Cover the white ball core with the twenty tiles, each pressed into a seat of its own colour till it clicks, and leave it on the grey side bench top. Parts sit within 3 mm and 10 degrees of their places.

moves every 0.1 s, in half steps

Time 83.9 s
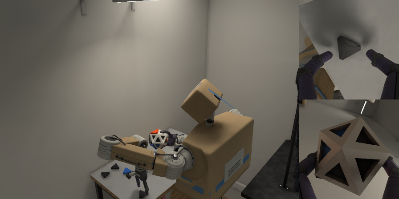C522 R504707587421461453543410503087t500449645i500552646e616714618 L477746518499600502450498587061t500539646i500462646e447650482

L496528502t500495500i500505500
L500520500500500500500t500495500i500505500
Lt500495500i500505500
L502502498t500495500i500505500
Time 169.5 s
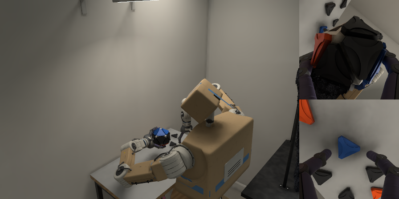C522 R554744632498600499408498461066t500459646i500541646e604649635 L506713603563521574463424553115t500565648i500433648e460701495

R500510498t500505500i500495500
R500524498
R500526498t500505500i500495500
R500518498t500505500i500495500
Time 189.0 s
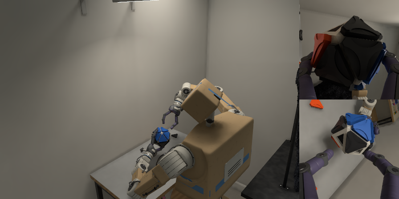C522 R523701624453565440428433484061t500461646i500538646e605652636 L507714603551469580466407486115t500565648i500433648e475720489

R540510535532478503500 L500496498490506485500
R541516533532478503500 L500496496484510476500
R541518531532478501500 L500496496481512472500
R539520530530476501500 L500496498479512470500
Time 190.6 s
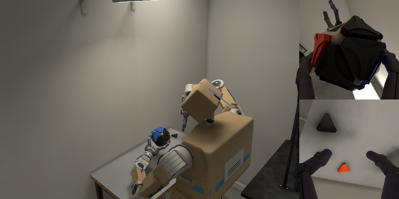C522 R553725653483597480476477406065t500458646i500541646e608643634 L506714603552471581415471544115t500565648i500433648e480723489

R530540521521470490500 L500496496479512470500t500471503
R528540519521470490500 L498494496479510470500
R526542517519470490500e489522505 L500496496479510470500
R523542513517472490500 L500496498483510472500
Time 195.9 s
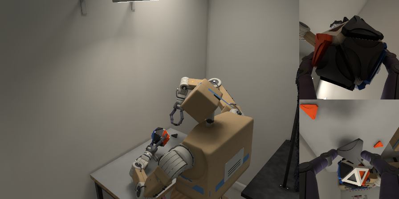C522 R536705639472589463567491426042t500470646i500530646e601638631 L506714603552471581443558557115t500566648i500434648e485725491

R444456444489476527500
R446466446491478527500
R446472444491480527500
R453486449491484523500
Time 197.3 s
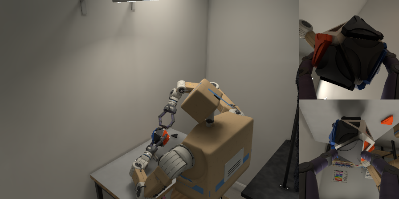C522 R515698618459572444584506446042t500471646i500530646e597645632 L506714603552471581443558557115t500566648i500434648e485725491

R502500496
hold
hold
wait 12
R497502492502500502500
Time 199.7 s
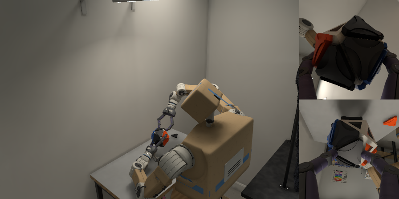C522 R513702615458572445584508447043t500471646i500530646e597648633 L506715603551472581442559557116t500566648i500434648e485725491

R499502492 Lt500468503
R502496496
R506492499
R504492498
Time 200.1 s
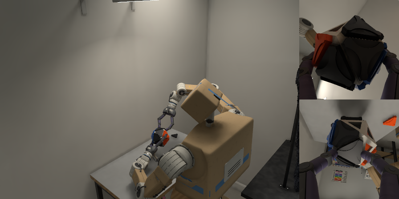C522 R513701616458572445584508447042t500471646i500530646e597648633 L506714603551471581443559557116t500566648i500434648e485725491

hold
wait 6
Ri500487497
R502496498t500504499i500494499
R506490503t500499500i500501500
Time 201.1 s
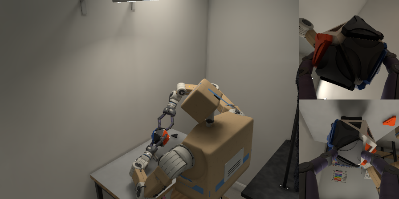C522 R513701616458572445584508447043t500470646i500530647e597647633 L506714603552471581443558557115t500566648i500434648e485725491

R515476512t500497500i500502500
R530462521504498498500t500495500i500504500 Li500543503
R556454524513494495500t500488500i500511500
R580454521521492492500 Lt500468503
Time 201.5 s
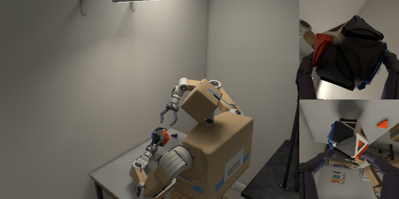C522 R522694621460576448586510449058t500462646i500537647e601642632 L506714603552471581443558557116t500566648i500434648e485725491

R595480496527490491500t500494500
R594516468527488491500 L500496496498500500500
R579546444525486489500i500501500e558504504 L498496496495502493500
R562562430525486489500e536508502 L496498496492506485500
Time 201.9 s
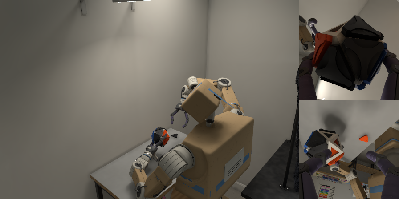C522 R540699615469587461590514459066t500459646i500541647e616638632 L506714603552472581445562556116t500566648i500434648e485725491

R543572422525486489500 L492498495486508476500
R527576420523486488500 L492500495481510472500
R511578417523486488500 L492498495479512468500
R501578416523486488500 L493498493479512468500
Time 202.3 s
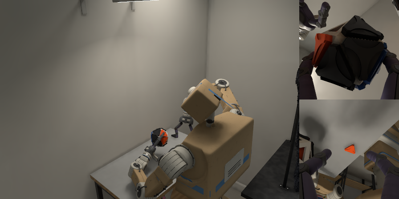C522 R545714601478594473594513469066t500458646i500541647e613640633 L505715603552472581462577552115t500566648i500434648e485725492

R489576414523486488500 L491498493479510468500
R477576415524486486500 L493500493479510470500
R467574416524486486500e344508451 L493500493481512470500
R459572419521486488500e343516426 L492500495481512468500
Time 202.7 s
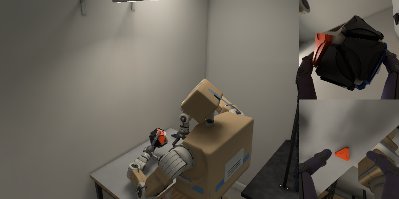C522 R541731584489599488598508480066t500458646i500541647e585642627 L503716602552472581485590541115t500566648i500434648e486725493

R456562427519488488500 L494498495483510472500
R457554435517488490500 L496498496484508476500
R465538454513492493500 L496498496488506483500
R475524469506496497500 L500498498491506487500t500467503
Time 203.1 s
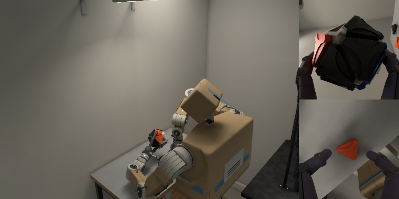C522 R532743571498600500599502489066t500458646i500541647e561647610 L501717601552472581505595530115t500566648i500434648e486725493

R488512485
L502494500498500498500i500542503
hold
hold
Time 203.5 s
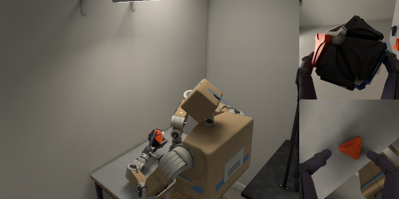C522 R531744570498600500599502490066t500458646i500541647e559648607 L501716601552472581508596529115t500566648i500434648e486725493

R502496498
hold
R502496500502500500500
hold
R502496500
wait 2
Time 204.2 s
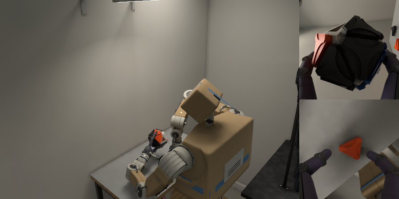C522 R530744570498600501599502489066t500458646i500541647e558648607 L501716601552472581508595529115t500566648i500434648e486725493

hold
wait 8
R502512498498500500500t500505500i500495500
R502526496
R502528496t500505500i500495500
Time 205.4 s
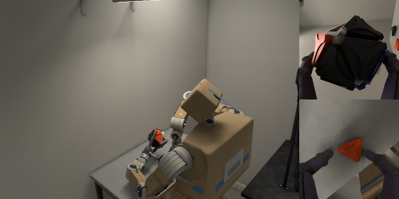C522 R531747570499600500599501490059t500462646i500538647e558650607 L501716601552472581508595529115t500566648i500434648e486725493

R502518498500500502500t500505500i500495500
R502510498t500505500i500495500 Li500541503
Rt500505500i500495500
Rt500505500i500495500
Rt500506500i500495500
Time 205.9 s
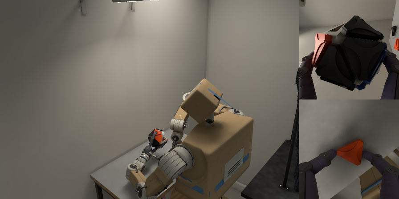C522 R530750570498600500599502490046t500469647i500532647e558652607 L501716601552472581508595529115t500566648i500434648e486725493

Rt500502499i500497499
Rt500505498i500492498
Rt500508498i500486497
R502496500t500509498
R509486507t500510498i500486497
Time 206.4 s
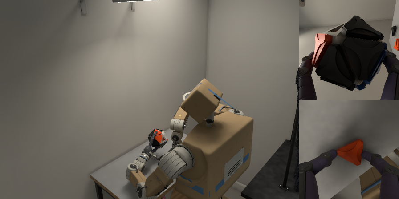C522 R531750570498600500599502490043t500470646i500530646e558652608 L501716601552472581508595529115t500566648i500434648e486725493

R520470518
R531450532498502504500
R536434542495502510500 L504496498t500466503
R539420552493504511500
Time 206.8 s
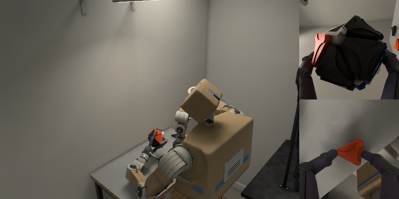C522 R535741576494600498599505489043t500470646i500530646e567646615 L501716601552472581508595529115t500566648i500434648e486725493

R536412554493504511500
R528408555493504513500e614446547
R520406557493504513500
R510406555491504511500
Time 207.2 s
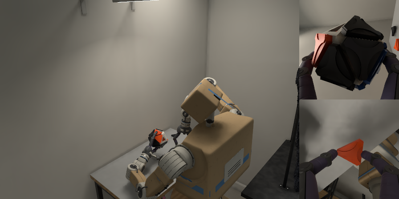C522 R541719589483598492598516485043t500470646i500530646e590635626 L501716601552472581507595529115t500566648i500434648e486725493

R502406555491504511500
R490408551493504513500
R480406552493504513500
R468410551493504513500
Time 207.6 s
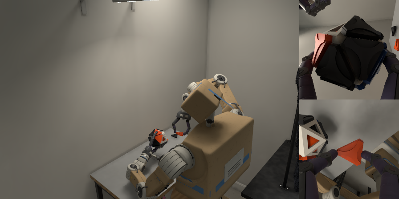C522 R539703599474596487595523481043t500470646i500530646e607631628 L501717601552472581507596529115t500566648i500434648e486725493

R456412550491504513500
R441426544493504513500
R425442538493504513500e463482486
R419476523493504511500
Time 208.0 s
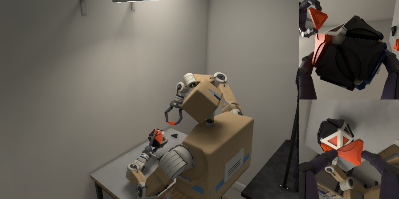C522 R527687609465592481593530477043t500470646i500530646e606627626 L501717601551472581507596529115t500566648i500434648e486725493

R418508511493504513500
R432534499495502511500 Li500540503
R451544491497502510500
R469542487
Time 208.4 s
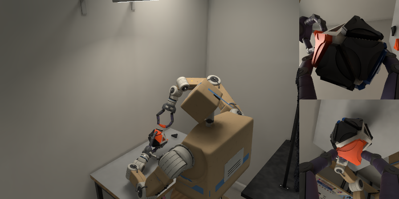C522 R511693610458588477590536474043t500471646i500530646e597632627 L501717601552472581508596529115t500566648i500434648e486725493

R483530488500502504500
R493516491
R499506494
hold
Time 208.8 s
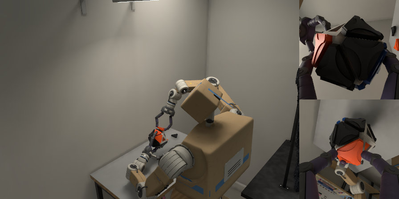C522 R510697609457588477589536473043t500471646i500530646e595634628 L501717601552472581508596529115t500566648i500434648e486725493

hold
hold
hold
R500496496
hold
R500498496
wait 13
Lt500465503i500539503
hold
R500498496
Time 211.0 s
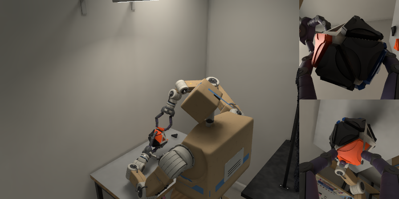C522 R510697609457588478589536473043t500471646i500530646e595635628 L501717601552472581507596529115t500566648i500434648e486725493

R501502492502500500500
R501506490
R499508490502500502500
R497510494
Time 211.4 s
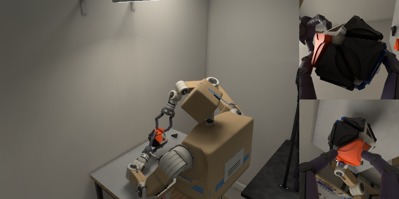C522 R509699608457588478589537473043t500471646i500530646e595635628 L501717601552472581507596529115t500565648i500433648e486725493

R495510493500502502500
R495510493502502504500
R495510493501502506500
R497512494501502508500
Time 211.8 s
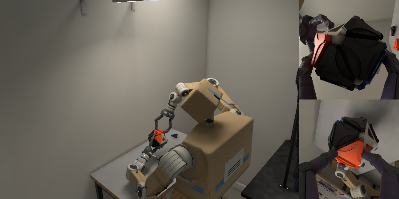C522 R508701607455587479588539473043t500471646i500530646e595637629 L501717601551472581507596528115t500566648i500434648e486725493

R499510494501502506500
R498506496
R502496498500500498500
R504490500499498494500t500508498i500489498
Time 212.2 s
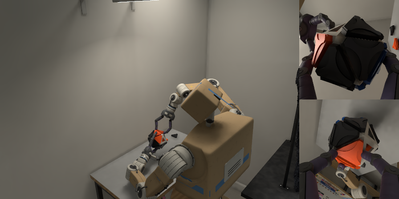C522 R508702607452586480586542472043t500470646i500530646e596638630 L501717601551472581507596528115t500566648i500434648e486725493

R502490498
R502496498
Rt500509498i500486497
hold
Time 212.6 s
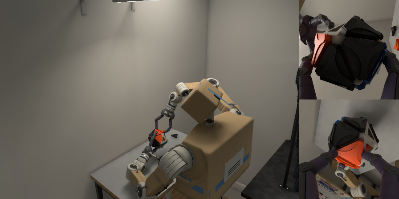C522 R508700607454587479588540472043t500471646i500530646e595637629 L501717601552472581508596529115t500566648i500434648e486725493

hold
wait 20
R502494498t500507498i500490498
R506490501t500502500i500497500
R515480512502498498500t500499500i500501500
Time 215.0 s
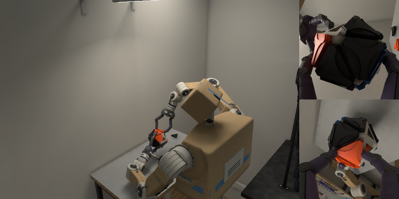C522 R509700608455587479588539473043t500470646i500530646e596637629 L501716601552472581507596529115t500566648i500434648e486725493

R527474529506494499500t500497500i500503500
R539484551514486498500t500491500i500508500
R545504569523478496500t500489500i500510500
R544520577527472495500 L502496498497504494500
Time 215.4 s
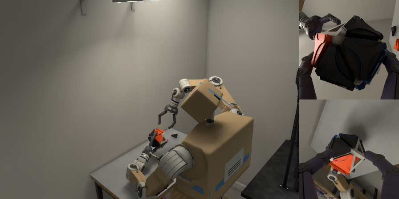C522 R517699621458590484591540488060t500461646i500538646e601634629 L501717601552472581508596528115t500566648i500434648e486725493

R540530579527472493500e506494499 L500496498490506485500
R536538576527472493500e500496498 L500494498484508478500i500539504
R534542574527472493500 L500494496479510474500
R534544572527472491500 L500494496477510469500
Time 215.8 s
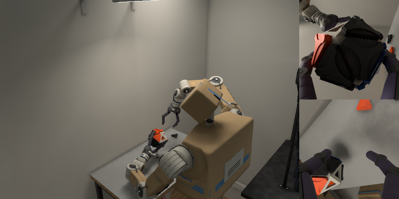C522 R525708638465593493592536515065t500459646i500540646e603634630 L501716601552473581526595515116t500565648i500433648e487725494

R532550572527470489500 L500494496477510467500
R531552570525470489500 L500496498479510470500
R529554568525470489500 L500496498479510470500
R531556568525470489500e481530508 L500494498477510469500
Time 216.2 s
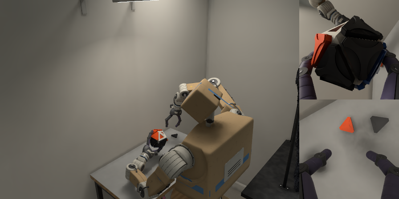C522 R531720654473596504588523541065t500459646i500540646e601637630 L501716601552474582548588497116t500565648i500433648e488725495

R529558566523470488500e481544512 L502494496477510469500
R527562563522470486500e477552512 L502494496477510469500
R524564559522470486500e473554509 L500496496479510470500
R521562549520472486500 L498496498481508474500
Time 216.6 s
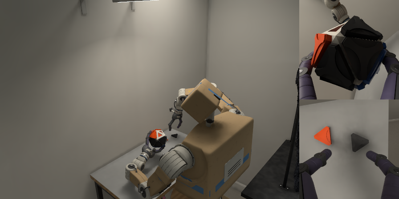C522 R537734668480597513578508562065t500459646i500540646e597647633 L501717601552476582565573479116t500565648i500433648e490725496

R516560538517476488500 L500494498483508476500
R510548523513482491500 L502494496488506483500
R505536511509488495500 L502494496491504487500
R504518502 L500496496
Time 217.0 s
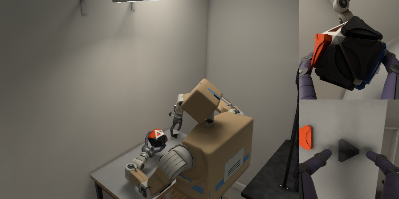C522 R538743673484597518571499570065t500459646i500540646e593653633 L501716602553477582572563471116t500565648i500433648e490725497

hold
hold
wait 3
R498494496
hold
